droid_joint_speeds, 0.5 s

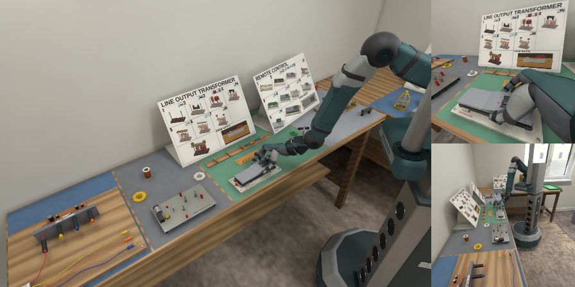R joints -91 56 109 -42 59, 9 623 43, -53 49 -70, 67 75 2, 31, tips 15 14 125, 15 76 125, 7 45 62. Torso joints 646. Base. Camera -790 553 785, 76 23 -61, 25 -97 -6

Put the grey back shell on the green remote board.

[0.00, 0.02, -0.01, -0.02, 0.00, 0.86, 0.000, 0.000, 0.000, 0.000, 0.000, 0.000, 0.000, 0.000, 0.000, 0.000, 0.000, 0.000, 0.000]
